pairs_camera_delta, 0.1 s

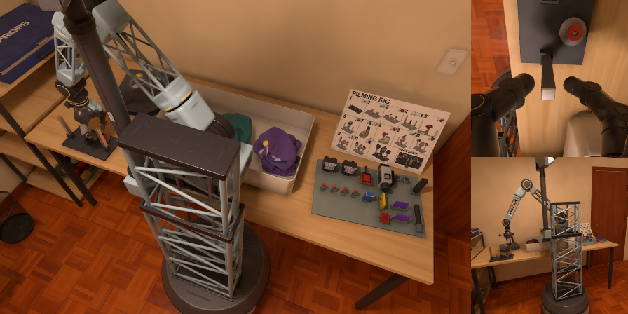R -624 -118 1391, 1 58 82, 37 -76 53, 35, tips 0 -31 176, 30 122 159, 0 28 178, -30 124 157. Base. Camera 1181, 0 -61 -79

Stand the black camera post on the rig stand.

position x=+1 y=-5 z=-6 grip=+1 thumb thumb_x=+0 thumb_y=+0 thumb_z=+0 index index_x=+0 index_y=+3 index_z=-3 middle middle_x=+0 middle_y=+1 middle_z=+0 ring ring_x=+0 ring_y=+1 ring_z=-1 | base forward=+0 left=+0 turn_left=+0.0
